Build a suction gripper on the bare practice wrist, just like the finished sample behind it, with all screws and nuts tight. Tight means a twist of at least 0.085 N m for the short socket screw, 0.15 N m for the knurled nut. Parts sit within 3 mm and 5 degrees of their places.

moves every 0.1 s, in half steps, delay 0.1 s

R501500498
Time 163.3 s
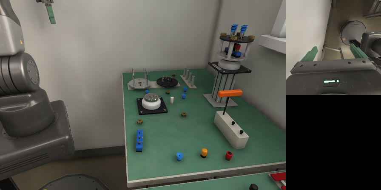C531 R390527471500600499546500411110e399443383

R508500495
R519502490500502500500
R539508483500506500500
R560516471500508500500
R585520462500510500500
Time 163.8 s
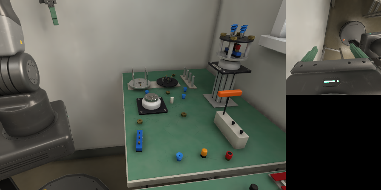C531 R398529468500600499543499410110e401442380

R603524453500512500500
R612526453500512500500
R616528454500512500500
R616530452501514498500
R618530448501514498500
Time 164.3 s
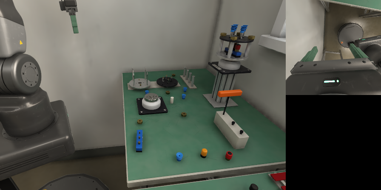C531 R428537456499600500532500405110e406441374

R615528450501514498500
R611526454499514497500
R613526455499514497500
R616526452499512497500
R609522454498512499500
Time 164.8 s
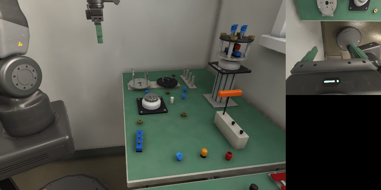C531 R459545443499600500520500402110e412442376

R595520463501512498500
R569516475501508498500
R542512484499504497500
R522506493499502497500
hold
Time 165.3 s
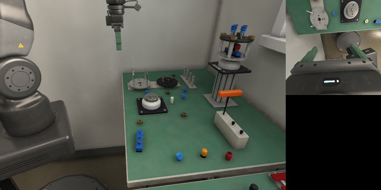C531 R475549436499600500513500401110e418443380

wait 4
R499498497
hold
hold
hold
B505503500
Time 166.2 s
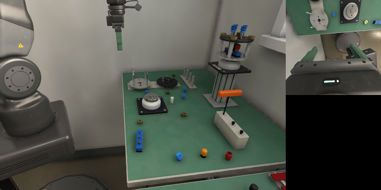C531 R475548436500600500513500401110e418443380

B516509500
B529517501
B538521501
B538521501
B529516501
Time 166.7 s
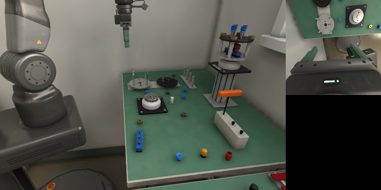C531 R485549452500600499513500401110e428443395

B514508500
hold
hold
hold
hold
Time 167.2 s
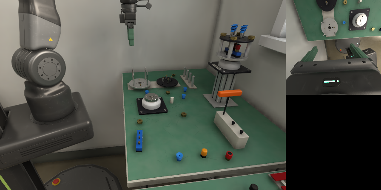C531 R486548454500600500513500401110e430443398

hold
hold
R503490499
R508486501500500500482
R522500509
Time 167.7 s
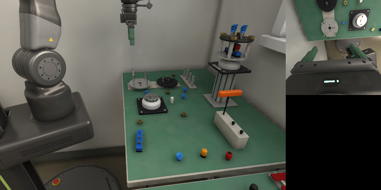C531 R488547455500600500513500401110e430443398

R537524516
R546556520
R548582520
R546596515
R543598512
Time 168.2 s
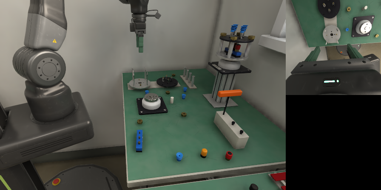C531 R499564460499600499513499401092e443449413

R535592509501502498500
R524582509
R512562507
R505542504
R501524503
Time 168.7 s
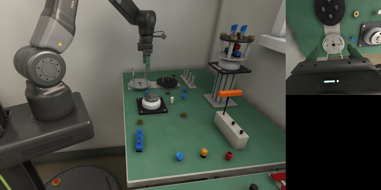C531 R505584463500600499512499401092e454458425

R499512502
R498506499
hold
hold
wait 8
R499504497
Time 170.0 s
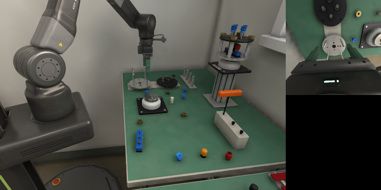C531 R506586463500600499512499401092e455459426

R499512497
R499520497
R497528497
R494534498
R494534498
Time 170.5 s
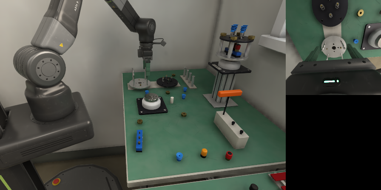C531 R505592463500600499512499401092e457462429

R496526499
R498518499500500500460
R500508500500500500460
R500502500502500501460
R499498497502500501460
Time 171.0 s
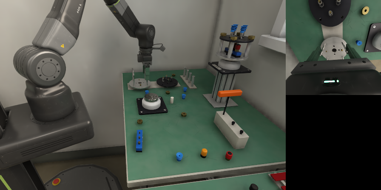C531 R505597463500600500512500401077e459464432

R499498497500500500490
R499498497500500500490
R498498499500500500490
hold
hold
hold
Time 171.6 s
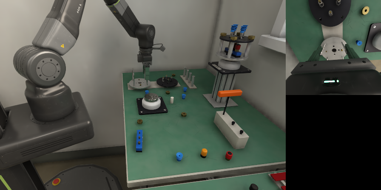C531 R505597463500600499512499401077e459464432

R503488493
R506476483
R512462462
R519452439
R531450413
R539452397
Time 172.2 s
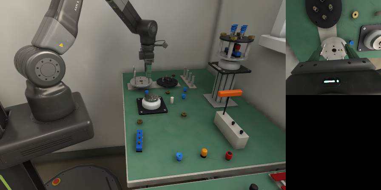C531 R509589453500600500512500401077e458458421

R543456392
R544462395
R544476397
R541490404
R528504427
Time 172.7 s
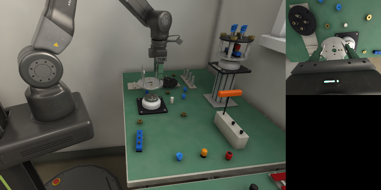C531 R521580425500600500512500401077e461454405

R515512454
R505512481
R501508496
R497504501
R497502501
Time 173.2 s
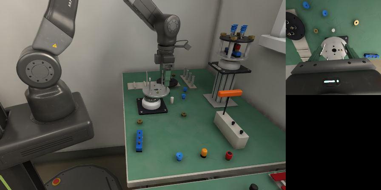C531 R524583417500600499512499401077e464455404

hold
hold
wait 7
R493498497
R488500491
R482502485
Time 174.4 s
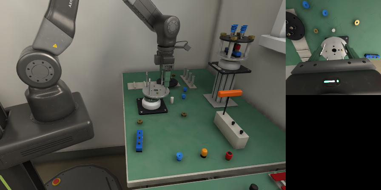C531 R523584416500600499512499401077e464455404

R478502479
R479500481499502502500
R485500488
R491502495
R497502497
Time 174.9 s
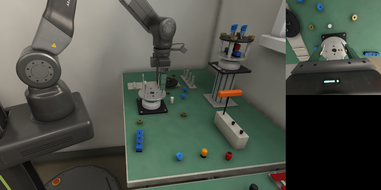C531 R519585412499600499511499401077e463454402

R498502499
R498502499
R496500499
R496502499
R496504499
hold
